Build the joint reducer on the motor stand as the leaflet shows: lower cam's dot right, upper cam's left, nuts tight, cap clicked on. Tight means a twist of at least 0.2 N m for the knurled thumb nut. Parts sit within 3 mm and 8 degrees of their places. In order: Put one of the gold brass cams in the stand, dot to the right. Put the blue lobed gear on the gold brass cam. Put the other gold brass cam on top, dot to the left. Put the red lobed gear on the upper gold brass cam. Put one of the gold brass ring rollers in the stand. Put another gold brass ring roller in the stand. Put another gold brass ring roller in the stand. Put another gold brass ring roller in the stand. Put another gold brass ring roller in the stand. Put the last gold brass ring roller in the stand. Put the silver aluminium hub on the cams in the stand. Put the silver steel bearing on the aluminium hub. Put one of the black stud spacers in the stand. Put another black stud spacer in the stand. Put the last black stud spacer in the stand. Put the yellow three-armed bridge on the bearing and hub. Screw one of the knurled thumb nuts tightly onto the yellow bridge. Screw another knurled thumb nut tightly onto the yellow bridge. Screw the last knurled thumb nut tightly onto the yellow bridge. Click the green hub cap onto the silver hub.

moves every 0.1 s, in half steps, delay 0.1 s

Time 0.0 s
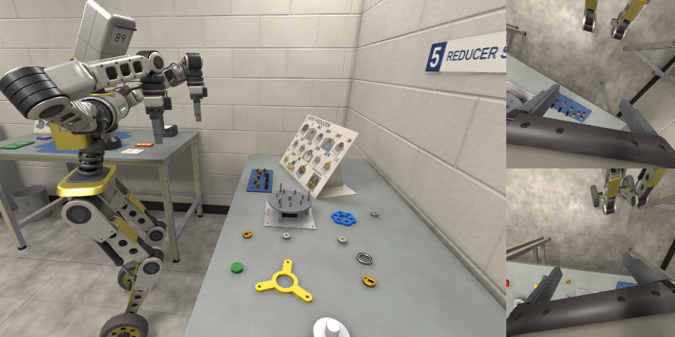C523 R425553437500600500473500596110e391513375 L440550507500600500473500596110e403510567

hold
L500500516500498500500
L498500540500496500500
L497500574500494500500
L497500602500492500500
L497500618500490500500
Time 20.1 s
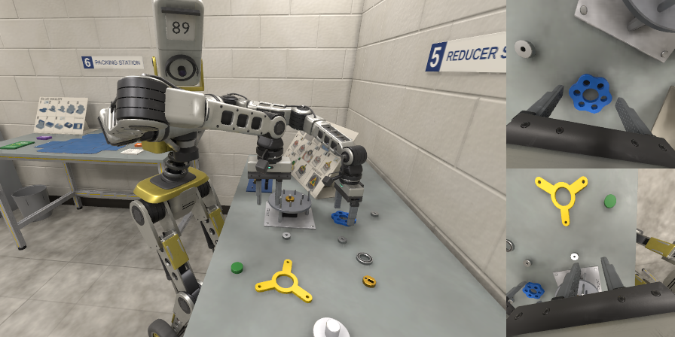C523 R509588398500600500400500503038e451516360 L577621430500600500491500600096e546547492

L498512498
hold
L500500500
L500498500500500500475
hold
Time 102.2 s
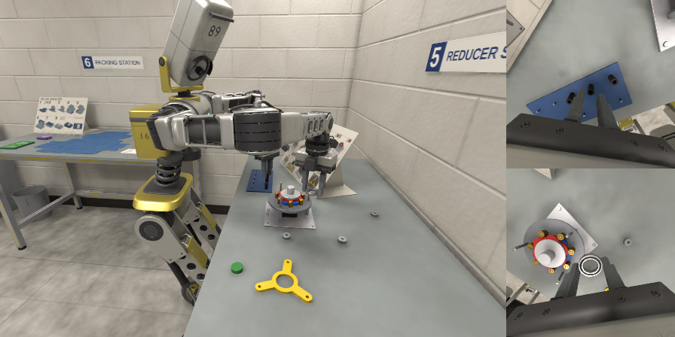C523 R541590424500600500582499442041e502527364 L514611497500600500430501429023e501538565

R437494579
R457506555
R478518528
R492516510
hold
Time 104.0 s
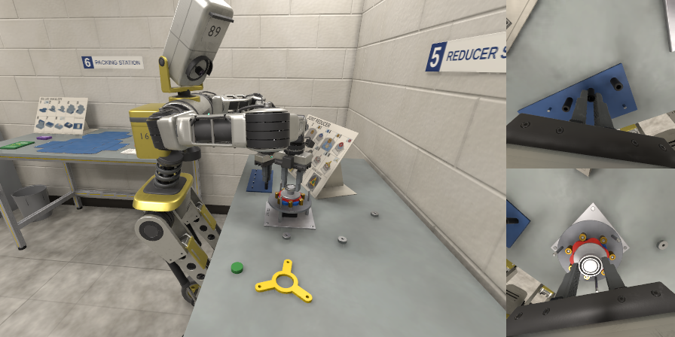C523 R531597437500600500582500442041e506530370 L513617497500600500430500428013e501541565

R500520500 L500502500
R500516500
R500508500
hold
hold
R500504500500500500514
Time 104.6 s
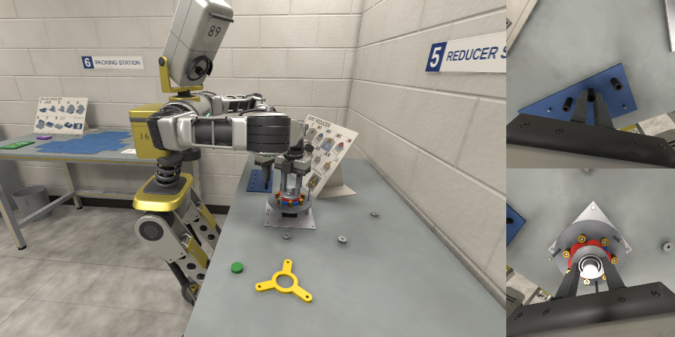C523 R531600437500600500582500442041e507531370 L513617497500600500430500428013e501541565

R500504500500500500508
R500502500
hold
R500484500 L502490498
R500458498e498492500 L502466496e500476500
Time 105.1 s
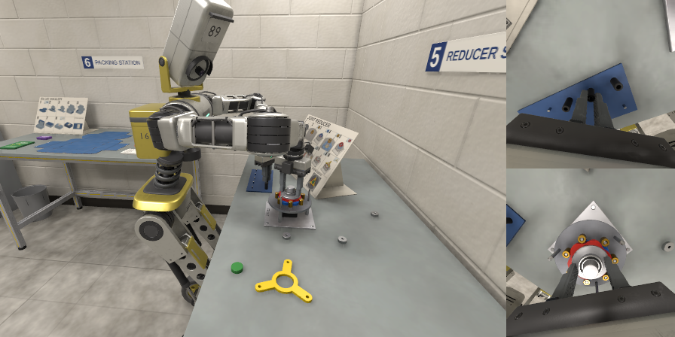C523 R531598437500600500582500442049e507531370 L514615497500600501430500428013e501541565

R490442474500510500500e478468474 L506442476498502500500e512464488
R475448432500524500500e451464439 L513432444498504500500
R463464400500534500500 L517430418500506500500
R457486385500540502500 L521434404502506500500
R455498381500542502500 L523438400500506500500
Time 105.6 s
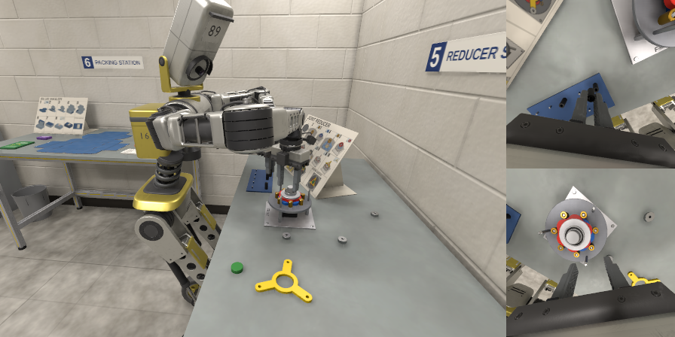C523 R523588414500600500563500422049e492527353 L518597478500600500427500432013e509531551

R455502381500542500500 L523440400500508500500
R461502396498536500500 L521446400500508500500
R471502424498526502500 L523458398498506500500
R483502456500514502500 L519482418498504500500
R494500482500506500500 L511510452500504498500
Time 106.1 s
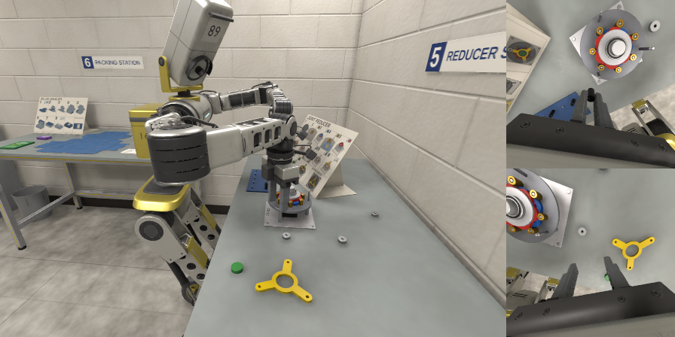C523 R515589393500600501542501409049e469532338 L524587453499600500423500436013e516527526

L506522480
R502500500498500500500
hold
L500500500
hold
hold
